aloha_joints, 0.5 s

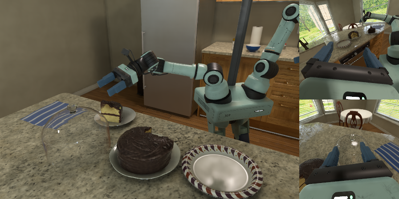R joints 116 66 122 97 42 -64 47, 230 -774 229, 37 -87 -32, -88 -44 17, 66. L joints 9 -11 -11 129 65 84 31, 272 118 287, 20 -98 -7, -90 -16 -40, 94. Torso joints 340. Camera 1025 -790 532, -88 21 -42, 24 97 -2
[0.149, -0.198, -0.199, 2.246, 1.132, 1.471, 0.533, 1.00, 2.025, 1.155, 2.134, 1.687, 0.741, -1.124, 0.817, 0.70, 0.340]

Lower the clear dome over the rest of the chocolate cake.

[0.151, -0.199, -0.202, 2.253, 1.129, 1.471, 0.529, 1.00, 1.851, 1.170, 2.103, 1.318, 0.759, -1.027, 0.791, 0.70, 0.341]
